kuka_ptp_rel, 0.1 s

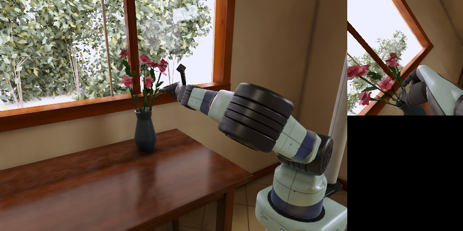R joints -12 61 -98 121 -7 -8 143, 210 -521 346, 42 -88 -21, -88 -45 13, 6, tips 15 32 125, 15 61 126, 6 44 74, -10 41 65, -21 39 59. Camera 659 325 550, -48 -82 -32, -86 51 -2

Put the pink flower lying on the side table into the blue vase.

PTP_REL {A1 -0.37, A2 1.17, A3 -0.75, A4 -0.58, A5 0.80, A6 0.98, A7 0.32}
GRIP(10.2)
